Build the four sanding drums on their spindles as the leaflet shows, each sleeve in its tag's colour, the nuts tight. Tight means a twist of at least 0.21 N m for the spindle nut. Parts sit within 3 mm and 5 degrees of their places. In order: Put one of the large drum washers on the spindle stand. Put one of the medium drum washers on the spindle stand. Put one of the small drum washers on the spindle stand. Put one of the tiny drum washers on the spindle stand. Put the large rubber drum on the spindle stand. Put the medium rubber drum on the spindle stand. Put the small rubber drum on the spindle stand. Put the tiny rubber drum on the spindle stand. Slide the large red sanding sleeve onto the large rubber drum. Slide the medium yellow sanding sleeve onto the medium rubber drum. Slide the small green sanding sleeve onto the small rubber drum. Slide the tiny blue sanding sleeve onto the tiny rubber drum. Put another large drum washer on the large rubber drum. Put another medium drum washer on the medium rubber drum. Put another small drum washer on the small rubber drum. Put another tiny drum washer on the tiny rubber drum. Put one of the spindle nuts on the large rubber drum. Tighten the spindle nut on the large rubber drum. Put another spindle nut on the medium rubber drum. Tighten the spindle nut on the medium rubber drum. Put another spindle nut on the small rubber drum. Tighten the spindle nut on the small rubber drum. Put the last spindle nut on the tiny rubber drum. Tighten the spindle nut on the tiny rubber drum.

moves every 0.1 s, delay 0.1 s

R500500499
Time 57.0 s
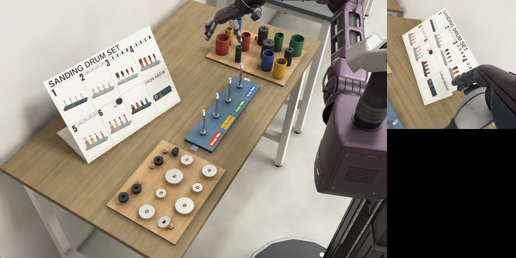C548 R523698518500600500402500517081t513490603i518589604m503590605r489590602l476588586e610669527

R500497499
R500490499e500491500
R499481498e500482500
R499476498e500478501
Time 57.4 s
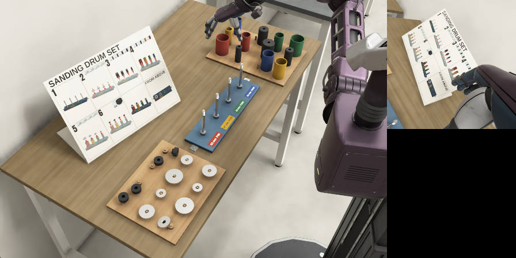C548 R523695519500600500402500517081t513490603i518589604m503590605r489590602l476588586e611668527

R500479498e500480501
R500485499e501486501
hold
hold
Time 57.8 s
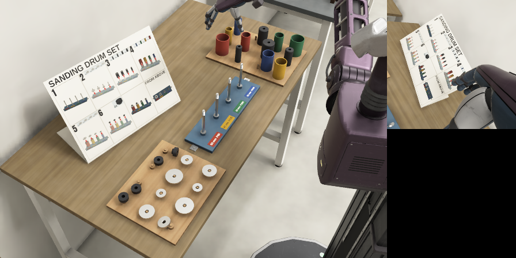C548 R523688518500600500402500517081t513490603i518589604m503590605r489590602l476588586e610659527

hold
hold
hold
B500501494
B499502483
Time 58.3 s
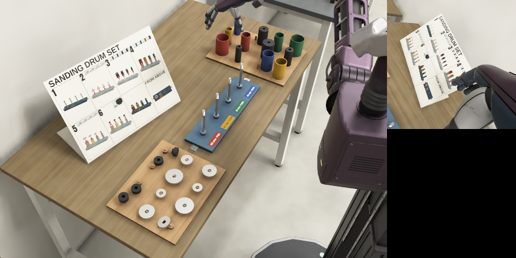C548 R523688518500600500402500517081t513490603i518589604m503590605r489590602l476588586e610659527

B499504468
B498505454
B498507441
B497508431
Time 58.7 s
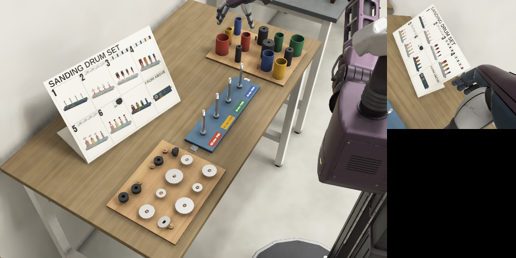C548 R534688525500600500404500527081t513490603i518589604m503590605r489590602l476588586e620659526

B497509426
B497509422
B498509421
B498509425
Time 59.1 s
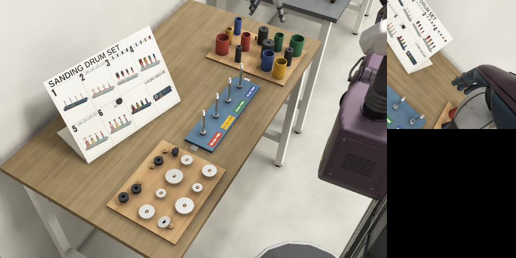C548 R556688534500600500410500544081t513490603i518589604m503590605r489590602l476588586e643659518

B497508432
B497507441
B498506452
B499504466
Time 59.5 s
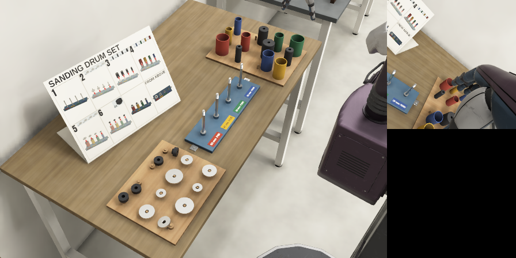C548 R584688539500600500422500562081t513490603i518589604m503590605r489590602l476588586e663659506

B499502481
hold
hold
hold
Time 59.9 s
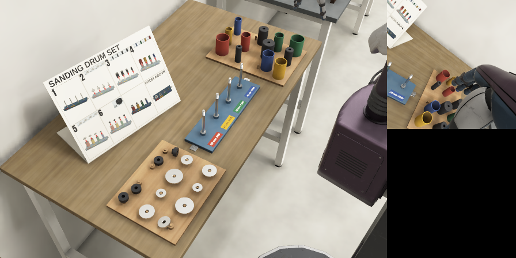C548 R590688539500600500425500566081t513490603i518589604m503590605r489590602l476588586e669659501

hold
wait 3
Rm500499500
Ri498500500m500487500r500493501l500499501
Ri497500500m500460488r500468497l501483506
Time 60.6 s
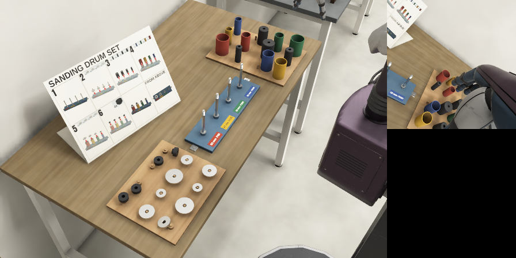C548 R590688539500600500425500566081t513490603i518589604m503589605r489590602l476588586e669659502

Ri496500500m501453471r501447476l505456499
Ri497500500m502464460r502454458l506447476
Rm502484468r501476461l504464460
Ri499500500r500496477
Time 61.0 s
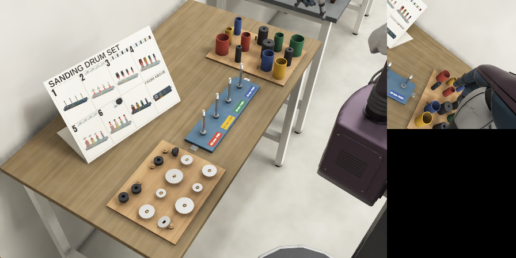C548 R590688539500600500425500566062t513490603i514589604m505539572r491535572l482537576e669659502

Rr500499494l500501485
Rr501500498l501500497
Rr501500498l501500498
R497500497497501503500r500501497
R494501493492503508500e503507501
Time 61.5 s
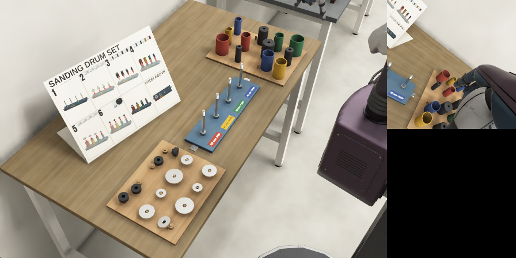C548 R590688539500600500425500566061t513489603i513589604m505537562r492534558l482533552e669659502

R489501489487506514500r500500498l500500499e505510501
R485499484480508519500e507514501
R481496481473510524500e508519502
R477490478466512529500e508524503
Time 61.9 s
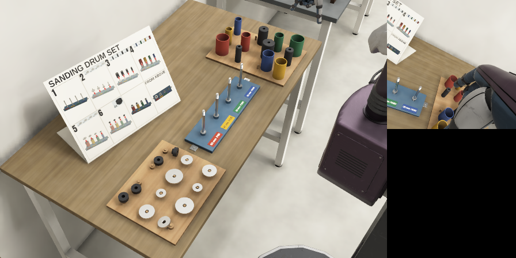C548 R586688535482597484430499571061t513489603i513589604m505537562r492534556l482533550e671662502

R474483477458514532500e506528505
R472475478450514534500e504530506
R472466482442513535500e501533508
R474458488434512534500e496535511
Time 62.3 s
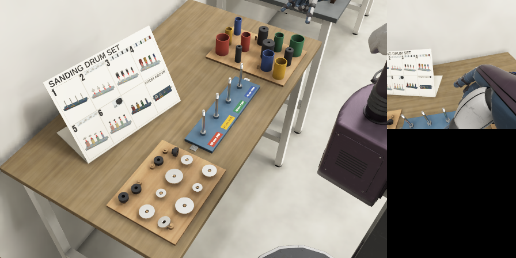C548 R574681525440558445442515580061t513489603i513589604m505537562r492534556l482533550e673672503

R476454496426509532500e491536513
R478454505419504530500e485535514
R478459515413499526500
R474468522408494521500e472530519
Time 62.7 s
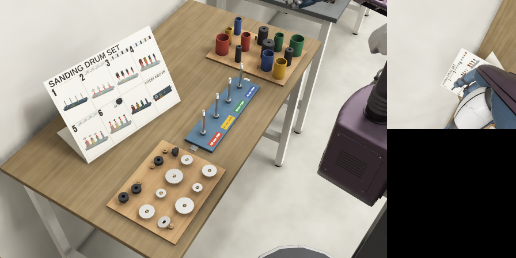C548 R565660523426462445434557549061t513489603i513589604m505537562r492534556l482533550e670686508

R467481523406488515500e469518518
R458496518405483509500e464509518
R448511507407479503500
R441523494409478496500
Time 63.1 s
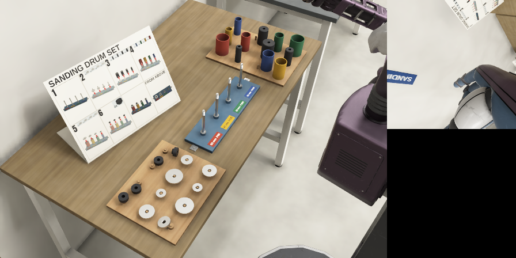C548 R553650534443422524421545459061t513489603i513589604m505537562r492534556l482533550e657695516

R440530486414481489500
R446532483420488484500
R456532480428495479500e461477509
R466533473436499475500
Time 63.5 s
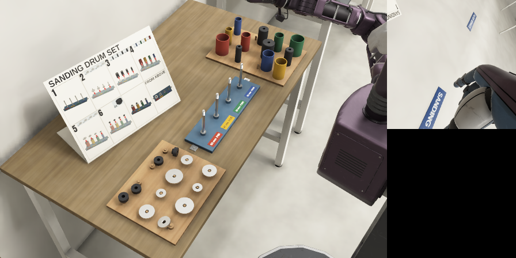C548 R529663533426493567437474427061t513489603i513589604m505537562r492534556l482533550e639693522

R477531466445502472500e469467501
R487529460451504470500e472464499
R497524459458507469500e475463496
R505520459465508470500e479469495
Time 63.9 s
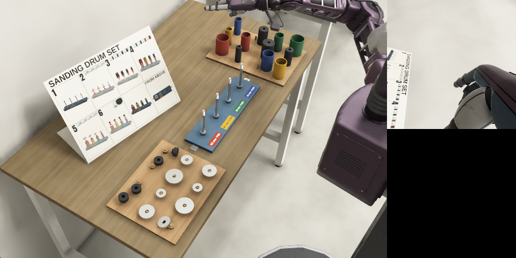C548 R519677522436560547424452457061t513489603i513589604m505537562r492534556l482533550e625681523

R511515463472509471500e481470493
R514510467479510474500e485473493
R515507473484509477500e489477493
R514504478488508481500e491480493
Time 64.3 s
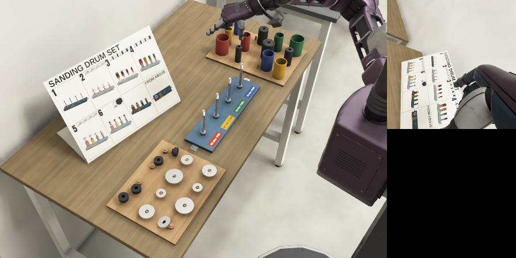C548 R524687505476596513403478489061t513489603i513589604m505537562r492534556l482533550e617669521

R512502483491507485500e494484494
R508500488494505490500
R504500493
R501500497499501498500
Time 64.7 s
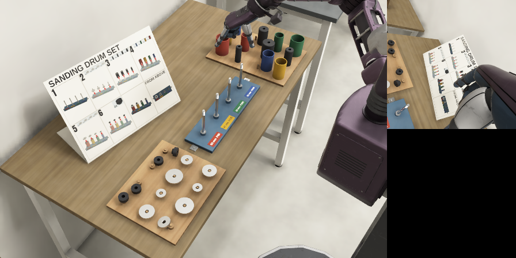C548 R529688497498600500400498501061t513489603i513589604m505537562r492534556l482533550e614663518

hold
hold
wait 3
R500499497
hold
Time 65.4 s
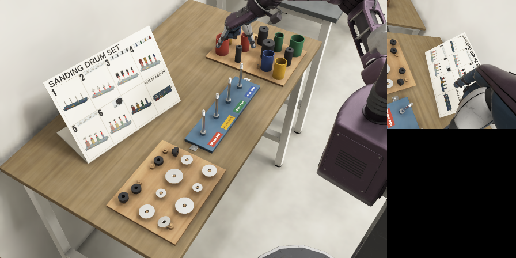C548 R530688497500600499400500502061t513489603i513589604m505537562r492534556l482533550e614662518

hold
hold
R492500487498503501500
R483500475496508502500
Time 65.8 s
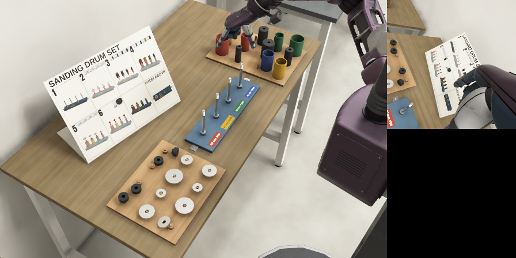C548 R530688496500600499400500502061t513489603i513589604m505537562r492534556l482533550e614662518

R474500463494512503500
R469499456493515504500e469485486
R468500453492517504500e465484482
R468500452491517504500e463485479
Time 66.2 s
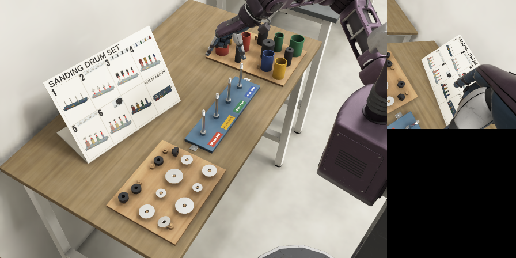C548 R520688484496600492401497517061t513489603i513589604m505537562r492534556l482533550e604658514

R468500452491517505500e461488476
R468501454491517505500e462489473
R471506458491517505500
R475512462491517504500
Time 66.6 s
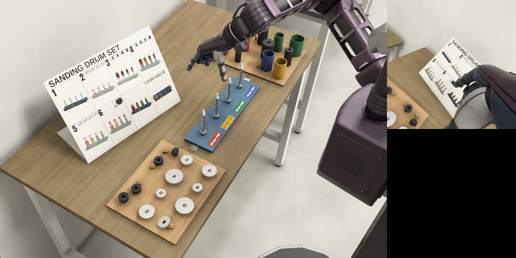C548 R507688465487598482409495540061t513489603i513589604m505537562r492534556l482533550e588653505

R480519468491517504500
R482525473492516504500
R484535476494511504500
R485544477497506502500e475519485
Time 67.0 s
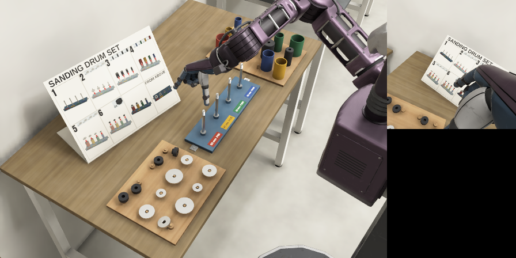C548 R497695451477594475421497561061t513489603i513589604m505537562r492534556l482533550e576654496

R487552481e476524487
R490555485e479527490
R493556489
R495556492
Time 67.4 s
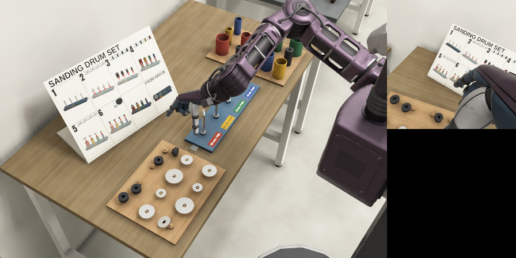C548 R492715444474593474424497565061t513489603i513589604m505537562r492534556l482533550e566663490

R497555494
R499552496e491552501
R500543497e497551505
R500531499e499537503
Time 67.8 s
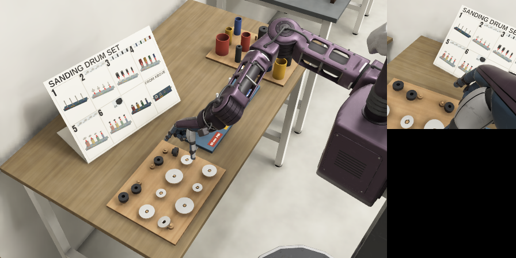C548 R490737441474593474424497565061t513489603i513589604m505537562r492534556l482533550e560680489

R500516500
hold
hold
R501499499
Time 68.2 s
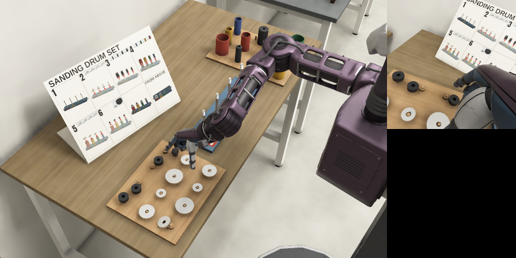C548 R490746441474593474424497565061t513489603i513589604m505537562r492534556l482533550e560690490

hold
R497495502t500505501i500496501
R492488509
R489498513500501500500t500506501
R489523514t500506501i500494501
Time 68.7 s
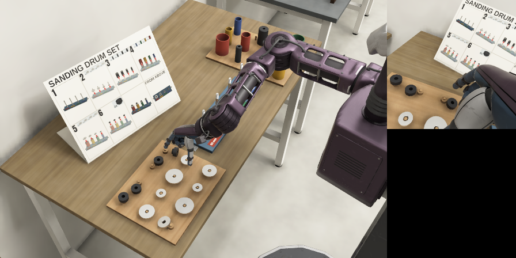C548 R488743444474593474424497565055t513494604i513585605m505537562r492534556l482533550e560689490

R491544509t500520502i500479502m500500498r500500498l500500499
R495552505t500509501i500490502m500500499r500500499e502544495
R498546501t501524499i501476499m500500498r500500498l500500498e504541495
R501537500t500500499i500499500m500500501r500500501l500500501e506538495
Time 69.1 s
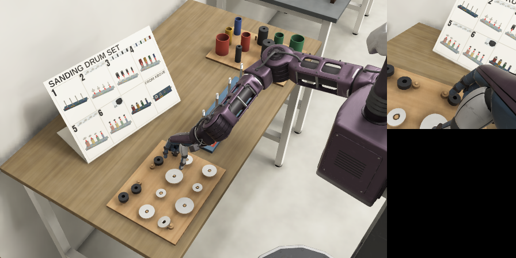C548 R485760447474593473424498565034t513508606i513571607m505537561r492534554l482533549e561699490

R501523499t501514498i501486497m500500499r500500499l500500499e505527496
Rt499486499i499515499m500500502r500500502l500500501
Rt499485499i499516499r500500501
hold
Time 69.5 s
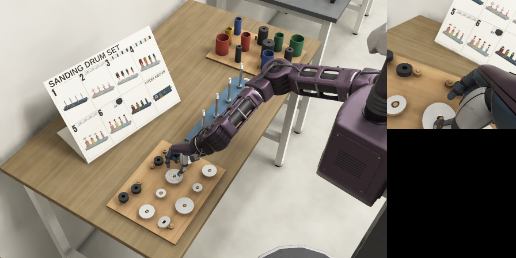C548 R485768448474593474424497565027t513512605i513567606m505536562r492534555l482533549e563710488

hold
hold
hold
hold
R501500500
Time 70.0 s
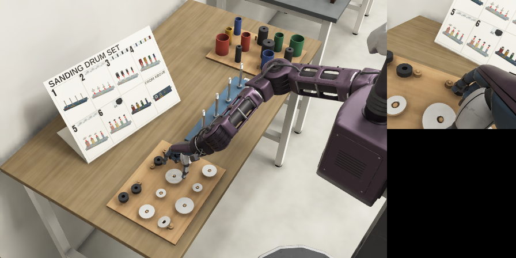C548 R485768448474593474425497566046t512499604i512579606m505537563r492534555l482533550e563710488

hold
hold
hold
R500508499
R500517498e504516496
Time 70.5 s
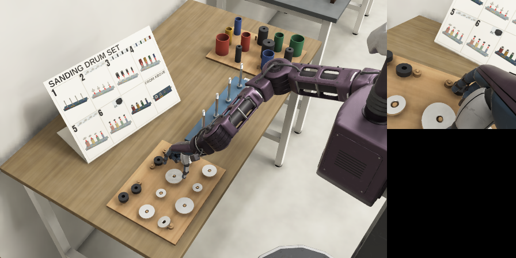C548 R485768448474593474424497565046t512499604i512579606m505537563r492534555l482533550e563710488

R500521498e505523494
R500519499
R500512499
hold
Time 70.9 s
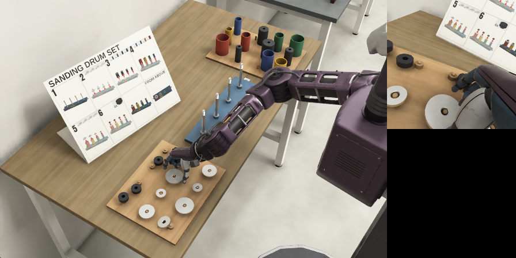C548 R485775448474593474424497565046t512499604i512579606m505537563r492534555l482533550e564717486

R501500499
hold
hold
Rt500506501i500490500
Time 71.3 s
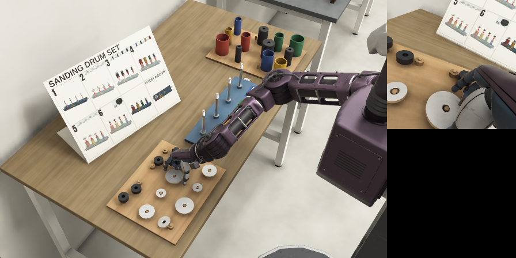C548 R485777448474593474424497566046t512499604i512579606m505537563r492534555l482533550e564718486

hold
Rt500505500
hold
Rt500502500i500502500
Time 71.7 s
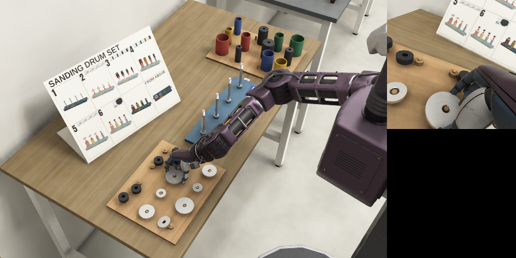C548 R485777448474593474425497566037t512504605i512571606m505537563r492534555l482533550e564718486

Rt501500500i501499500
Rt501504500i501494499m500500499r500500499
Rt501509500i501489499m500500497r500500497l501500498
R500495499
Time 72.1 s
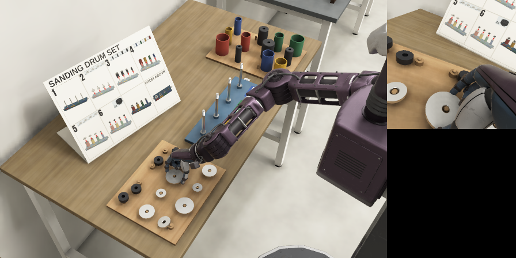C548 R485777448474593474425497566036t513505605i513570605m505537562r492534555l482533550e564718486

R500487499t500511499i500489499m500500497
R501474499i501489499m500500497r500500498l501500498
R501459501i501489499r500500498e498476511
R503448505m500500497r500500498l500500498e500469516
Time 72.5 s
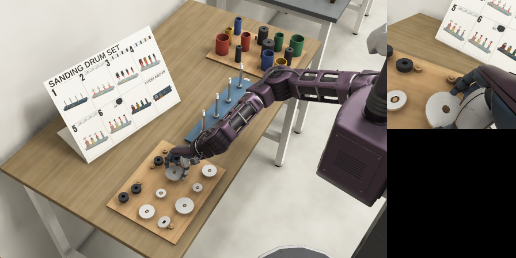C548 R485770448474593474425497566034t512506604i513569605m505537558r492534552l483533547e564716487

R506444510e503466519
R511448519t501511500m500500497r500500498l500500498e511468525
R516456530499500500500e519470530
R521468541
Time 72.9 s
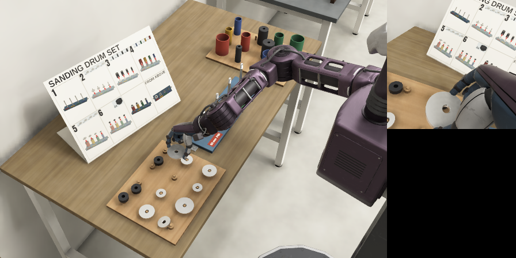C548 R488749453473593474425497566034t512506604i513569605m505537555r492533550l482533545e566703495

R524483548m500501498r500501498l500501499
R526494551
R527498552e542493530
R526500551
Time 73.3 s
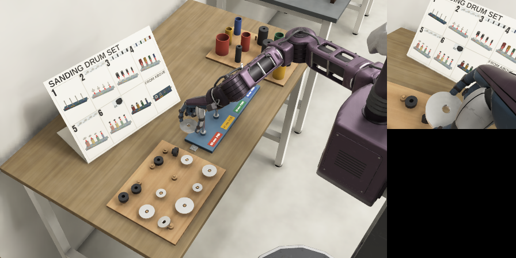C548 R498742473473592473425497566035t512506604i513569605m505538553r492534548l482534544e580697509

R526502550
R522507541r499501499l500501499
R515511528
R507511514
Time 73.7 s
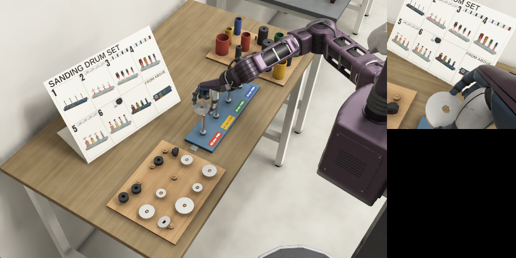C548 R507744492473592473425497566035t512506604i513569605m505538553r492535547l482534543e596696518

R502506504
R501502500
hold
hold
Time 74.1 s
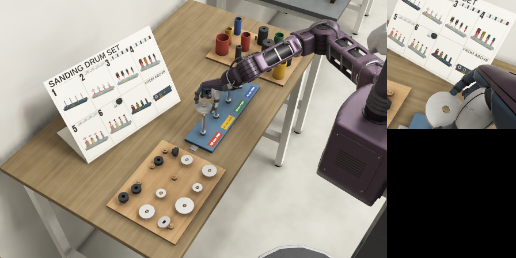C548 R509746495473592473425498566035t512506604i513569605m505538553r491535547l482535543e600698519

R499503498
R498507498
R499508498
R500507499e498501499
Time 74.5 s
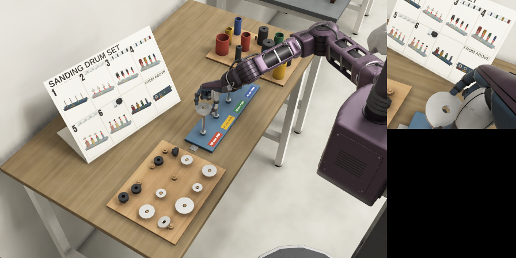C548 R508748494474593473425498566035t512506604i513569605m505538553r491535547l482535543e599699519

R500508499
R500511498
R500522498
R500532498
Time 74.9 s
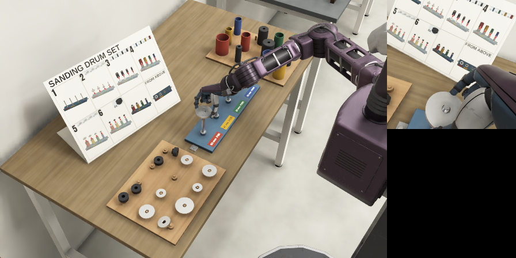C548 R508753494473593473425498566035t512506604i513569605m505538553r491535547l482535543e599700518

R500538499
R500539498e499522494
R501534498e498518494
R500527498
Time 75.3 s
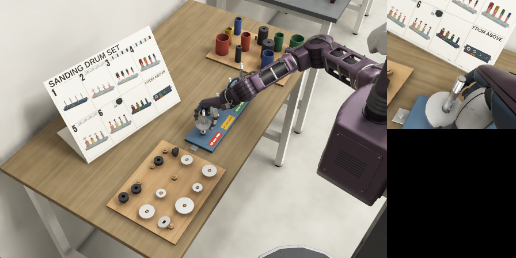C548 R508768494474593473424498566035t512506604i513569605m505538553r491535547l482535543e598709516

R500518499
R500511499
hold
R500501499
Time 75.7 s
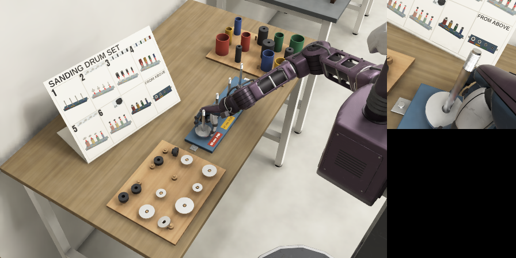C548 R508775494474593473425498566035t512506605i513569605m505538553r491535547l482535543e598714514

hold
hold
Rt500505500i500494500
Rt501500500i500499500
Rt500498500i500502500
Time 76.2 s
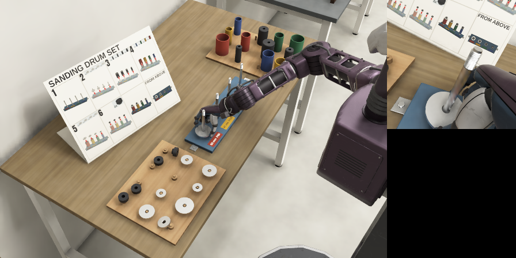C548 R508775494473592473425498566035t512506605i513569605m505538553r491535547l482535543e598714514

Rt500496500i500504500
Rt500493500i500509500m500499502r500500501l500500501
Rt500495500m500499506r500499505l501498502
Rt500498500i500504500m500498506r500499504l500498504
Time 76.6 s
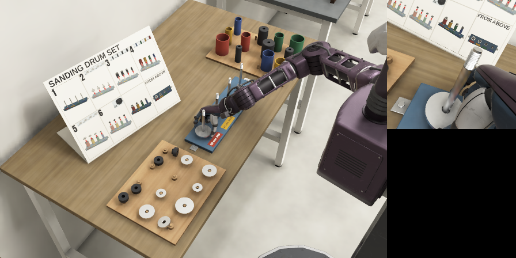C548 R508775494473593473425498566039t513503605i513572605m505538553r491535547l482535543e598714514

Rt500501500m500499506l500499503
R500493498m500500504r500500502l500500502
R500480498m500501503l500501503
R500465499r500500502
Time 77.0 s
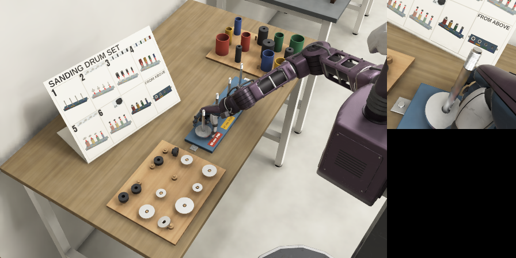C548 R508774494473593473425498566044t513500604i512578605m505536560r491534551l482533547e598714514

R501453499r500500502l500500501e502472509
R501447498l501500501e502467509
R500444498r500500502e500465507
R501452487500499500500e498470504
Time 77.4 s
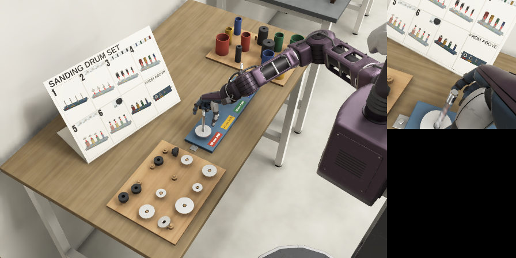C548 R508757494473592473425497566045t513500605i512578605m505537562r491534554l482533549e599704518

R503465469500496500500l500499501e493480500
R505481453500494500500
R505491446500494500500
R505500444500493499500
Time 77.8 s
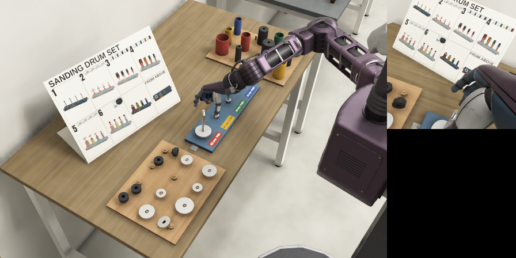C548 R509742484474592472422497563045t513500605i512578605m505537562r491534555l482533550e596695518

R505507445500492499500
R505518450500492500500
R505531457500494500500e481523485
R504542468e486529485
